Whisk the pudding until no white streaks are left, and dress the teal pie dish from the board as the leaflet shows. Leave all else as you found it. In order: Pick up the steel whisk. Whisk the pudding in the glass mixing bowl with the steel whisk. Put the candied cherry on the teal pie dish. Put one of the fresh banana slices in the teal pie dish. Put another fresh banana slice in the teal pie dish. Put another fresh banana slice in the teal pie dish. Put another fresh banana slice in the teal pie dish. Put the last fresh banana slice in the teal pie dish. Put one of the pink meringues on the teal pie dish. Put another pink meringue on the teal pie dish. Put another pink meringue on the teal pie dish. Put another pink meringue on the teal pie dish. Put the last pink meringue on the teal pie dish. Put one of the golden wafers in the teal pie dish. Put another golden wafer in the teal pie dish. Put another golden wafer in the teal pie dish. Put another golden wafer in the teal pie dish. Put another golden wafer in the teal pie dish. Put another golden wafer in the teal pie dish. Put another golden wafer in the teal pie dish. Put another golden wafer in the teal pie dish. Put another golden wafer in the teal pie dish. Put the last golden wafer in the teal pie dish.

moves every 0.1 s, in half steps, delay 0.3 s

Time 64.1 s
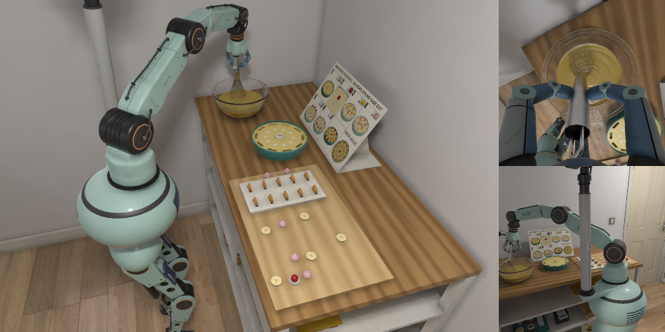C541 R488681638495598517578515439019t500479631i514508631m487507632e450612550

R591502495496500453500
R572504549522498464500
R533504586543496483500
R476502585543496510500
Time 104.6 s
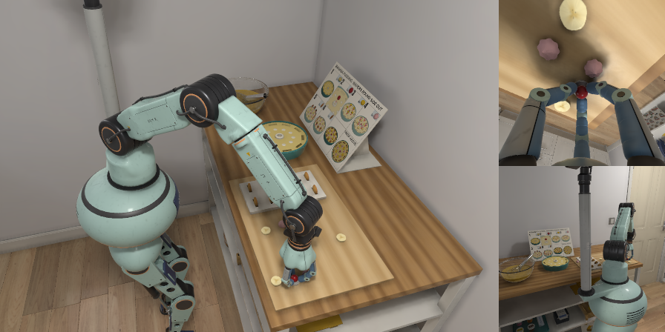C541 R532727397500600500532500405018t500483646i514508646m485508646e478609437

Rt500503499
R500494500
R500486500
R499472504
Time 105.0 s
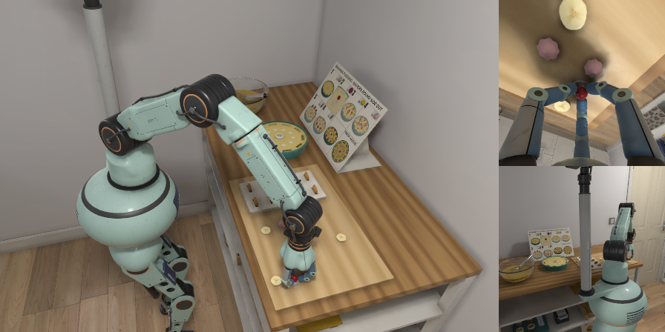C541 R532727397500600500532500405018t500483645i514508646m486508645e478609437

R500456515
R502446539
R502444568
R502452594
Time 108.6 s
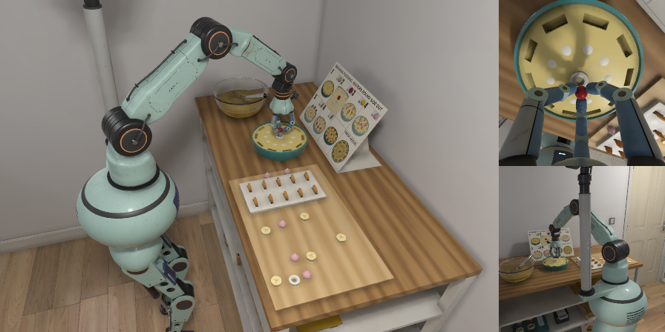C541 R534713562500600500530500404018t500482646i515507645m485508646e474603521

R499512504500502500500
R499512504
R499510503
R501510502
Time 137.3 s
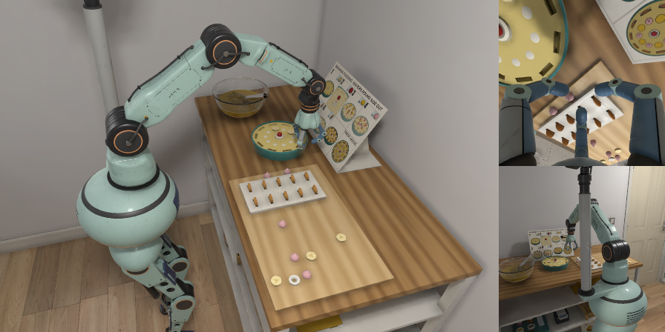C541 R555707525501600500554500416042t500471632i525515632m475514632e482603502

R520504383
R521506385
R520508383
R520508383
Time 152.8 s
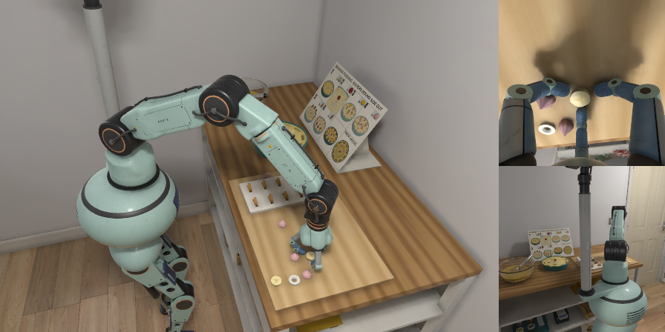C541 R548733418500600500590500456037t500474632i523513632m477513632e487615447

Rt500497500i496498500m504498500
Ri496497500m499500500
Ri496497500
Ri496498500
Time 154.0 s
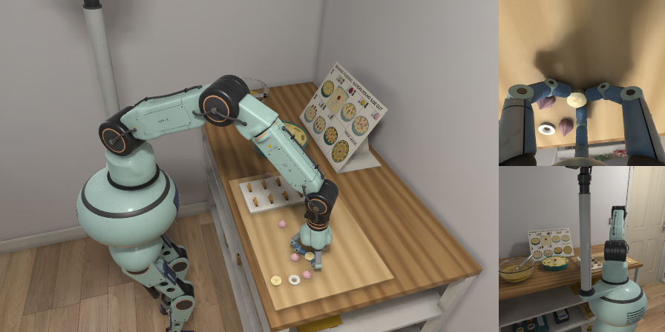C541 R548733418500600500590500456025t500475632i512507632m480511632e487615447

R499500498
R499496498
R500490500
R499476504
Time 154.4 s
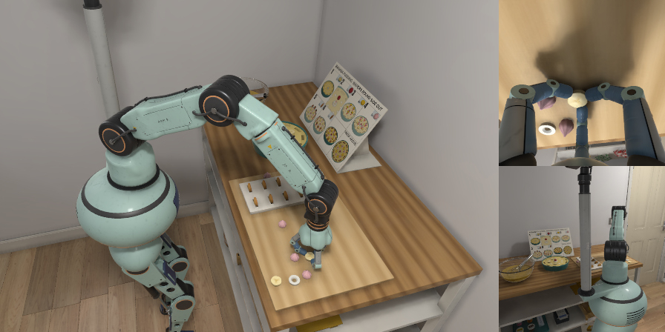C541 R548733418500600500590500456024t500477632i512507631m481511632e487615447

R500460513
R501446529497498499500
R499442552500496500500
R501446579500496500500
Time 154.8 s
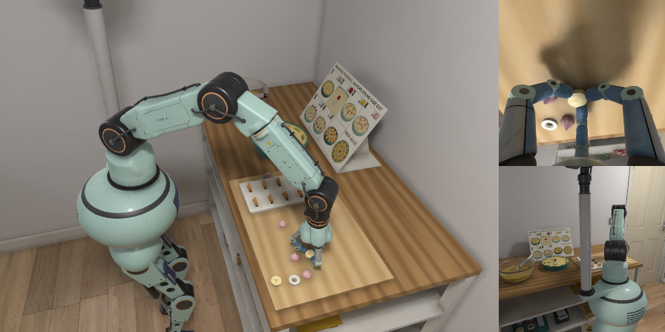C541 R547729418500600500590500456023t500477632i512507631m482511632e486613448

R500458596500496500500
R500472609501494502500
R501482613501492502500
R502490615501492502500
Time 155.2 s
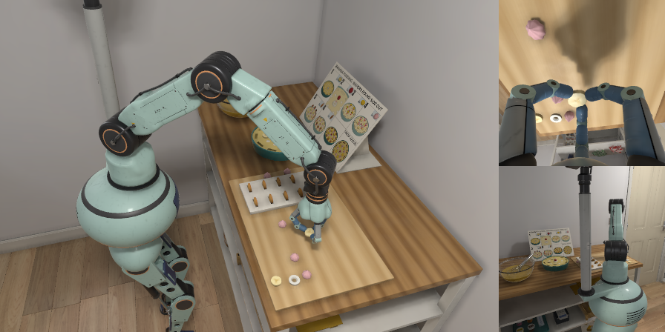C541 R547717432501600499591499458023t500477632i512507631m482511632e482603455

R502492615502494499500i498499500
R500494615502494499500
R500494615503494501500
R500496615503494501500
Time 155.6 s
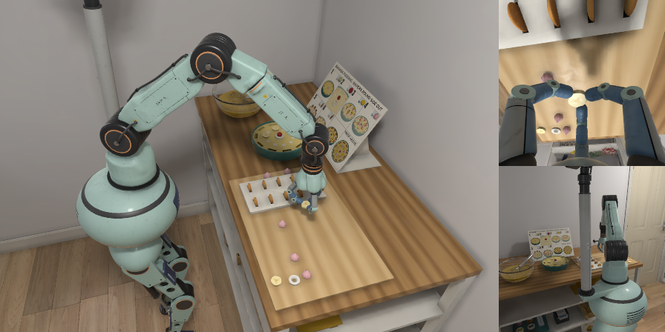C541 R547714457500600499593500463023t500477632i512507631m482510632e480597468

R500496615500492500500
R500496615500492500500
R501496617502494499500
R502498615502494499500
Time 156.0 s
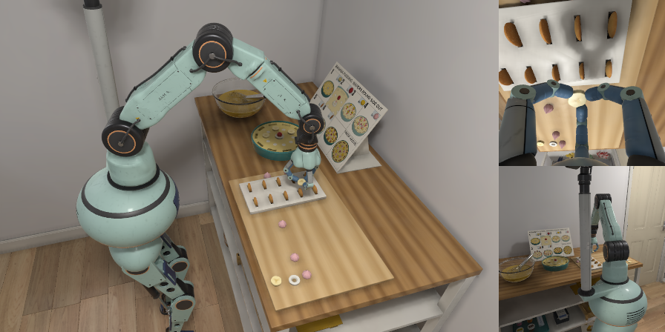C541 R547712482500600499595500468022t500477632i512507632m482510632e479595480

R501498613503492501500
R500498615503492501500
R500500615502494499500
R501502617500494500500
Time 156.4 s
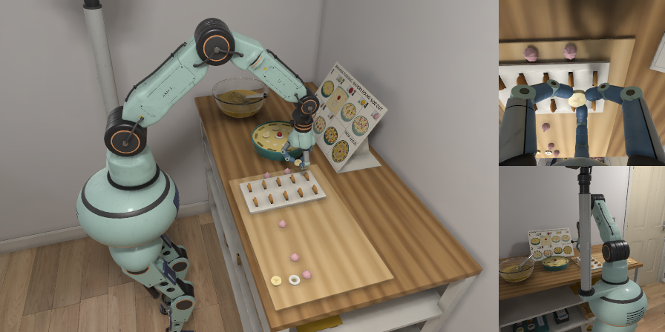C541 R547712508500600499596500473022t500477632i512507632m482510632e479596492

R500506615500494500500
R500512609502494499500
R500520601502494499500
R500524582502494499500
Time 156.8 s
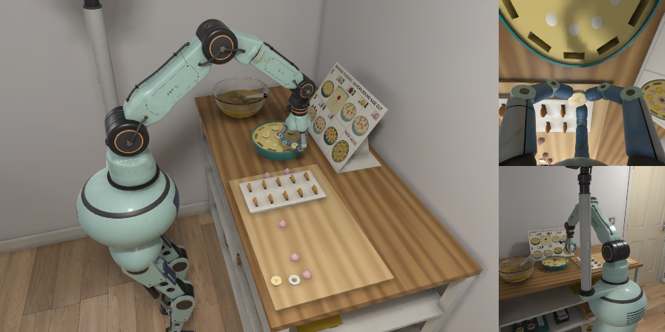C541 R546712533500600499598500478022t500477632i512507632m482510632e479600505

R501522556502496499500
R501514529m503499499
R501506510
hold
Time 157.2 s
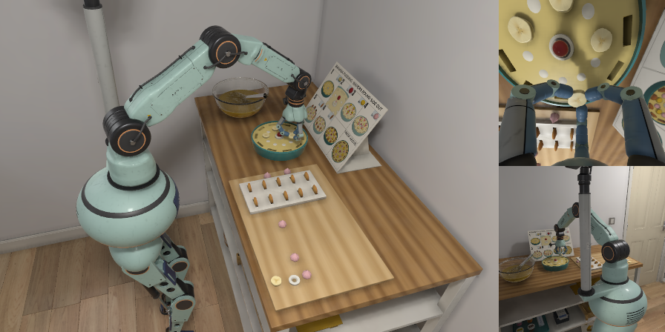C541 R546716553500600499598500482022t500477632i512507632m482510632e480609516

hold
R500508500
R498520501
R498528501
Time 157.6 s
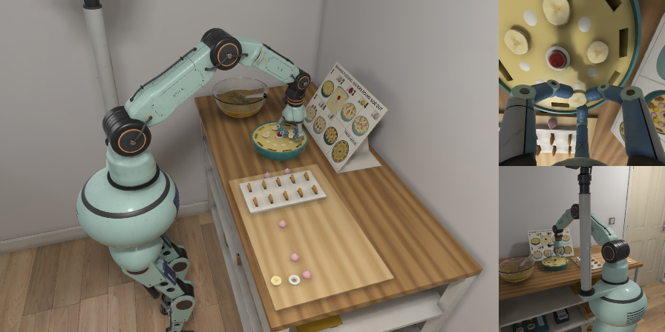C541 R546717555500600500598500482022t500477632i512507632m482511632e481611518

R500530500
R499524498
R499514498
R500504500i497500498
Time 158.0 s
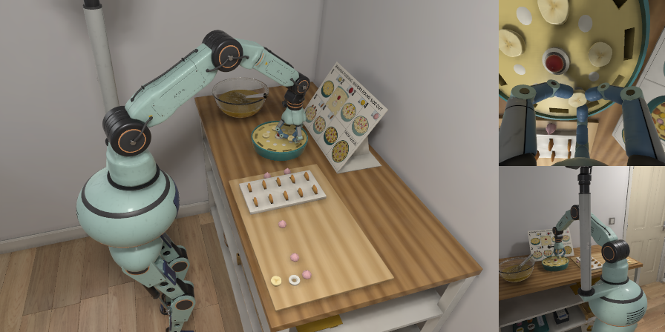C541 R546722556500600500598500482022t500477632i512507632m482511632e482613519

hold
hold
Rt500501499i499499499m501499499
Rt500499500i500499500m501500500
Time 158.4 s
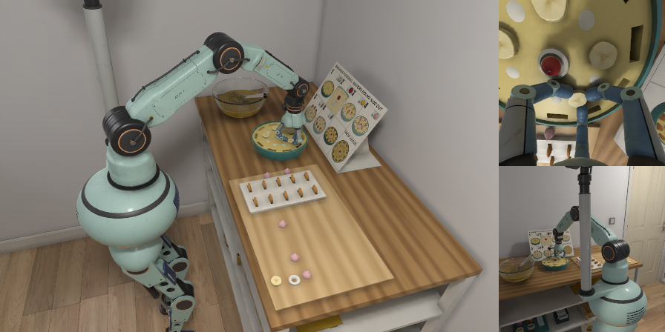C541 R546725555500600500598500482022t500477632i511508632m482511632e483614519

Rt500498500i502501500m498501500
Rt500496500i504502500m496502500
Rt500491501i514507500m492504500
Rt500494500i512506500
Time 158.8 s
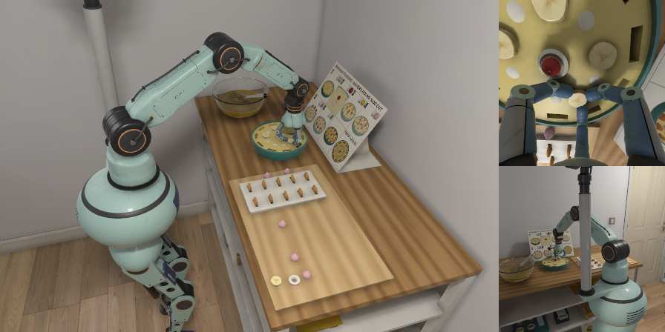C541 R546725555500600500598500482024t500476632i512508632m482511632e482614519

Rt500498500m497502500
hold
R500496500t500502500
R500488500m500499500
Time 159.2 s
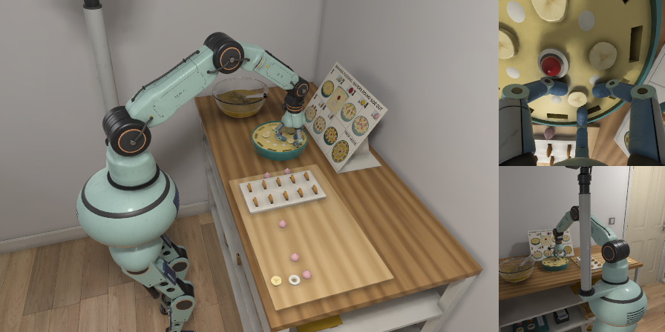C541 R546725555500600500598500482042t500469632i523514632m475515633e482614519

R499474496
R499458490
R495448470
R489442445
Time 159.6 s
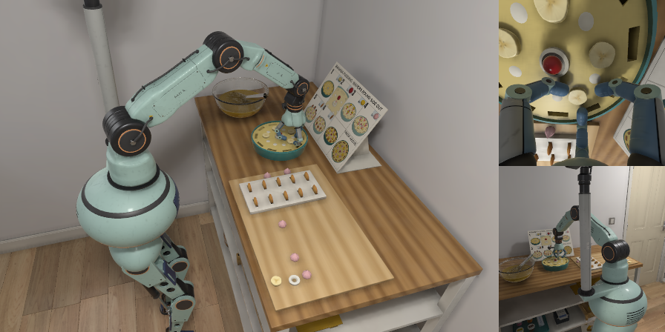C541 R546723555500600500598500482042t500471632i525515632m475515633e482614519

R486450421
R483464403
R481478391
R480488387
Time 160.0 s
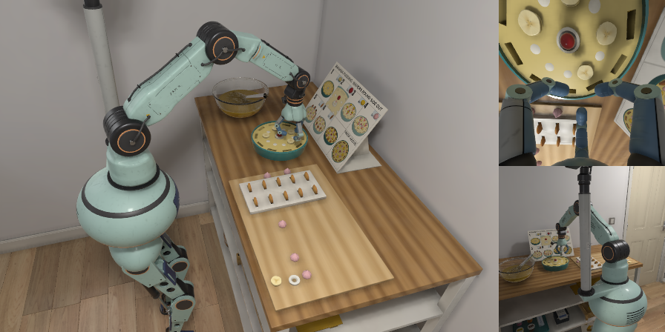C541 R544711547501600500598499482042t500471632i525515632m475514633e479605514

R480496387
R479502385
R479504383
R479502385498502501500
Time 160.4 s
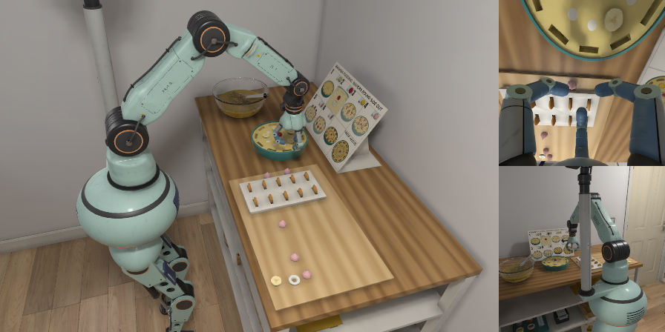C541 R540707523500600501598500482042t500471632i525515632m475514633e474594502

R480504387
R480504387
R479504385
R479504385
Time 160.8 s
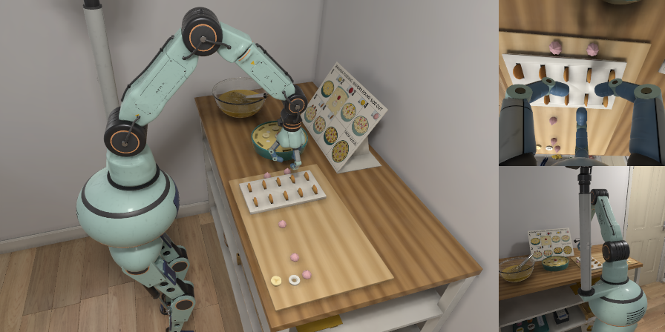C541 R536707497500600501598500482042t500471632i525515632m475514633e471588490

R479506385
R479504385
R477504386
R480506387
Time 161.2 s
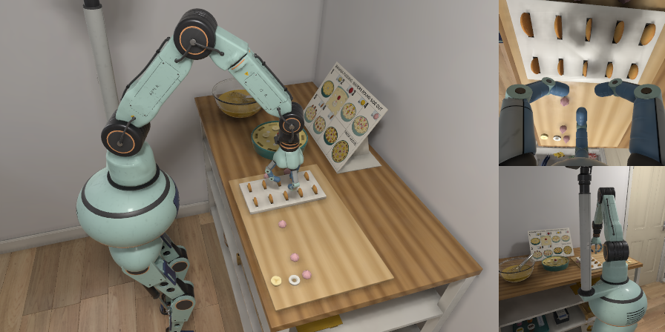C541 R532709472500600501598500481042t500471632i525515632m475514633e469585478

R480506387
R479506385498502501500
R479508385
R479510385
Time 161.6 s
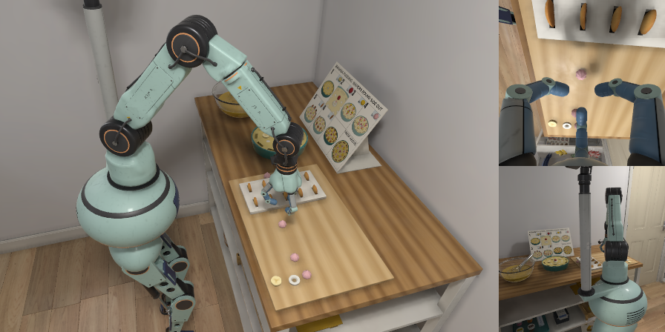C541 R527710447500600501598500482042t500471632i525515632m475514633e468586467

R479516385
R479526391
R482538401
R485550412
